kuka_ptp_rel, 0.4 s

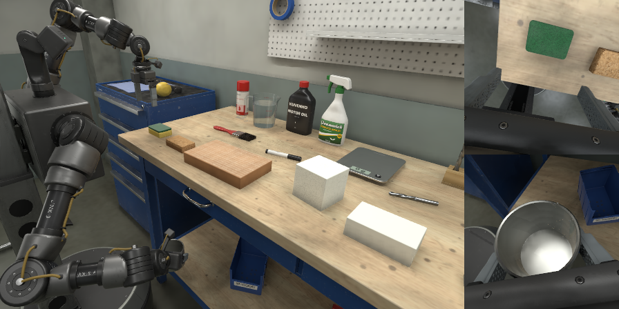R joints -47 25 51 116 -72 7 23, 217 -438 604, 63 48 -61, 60 -80 0, 82. L joints 156 -9 -116 95 -40 61 -153, 381 -64 1055, 0 0 -100, 0 -100 0, 110. Torso joints 545. Camera -154 -1093 1343, 64 64 -43, 71 -70 1

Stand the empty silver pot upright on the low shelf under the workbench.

R: PTP_REL {A1 13.42, A2 -1.15, A3 -14.40, A4 -16.66, A5 5.95, A6 -7.17, A7 -11.44}
R: GRIP(72.3)
L: PTP_REL {A1 0.03, A2 0.07, A3 0.06, A4 0.12, A5 0.00, A6 -0.06, A7 0.05}
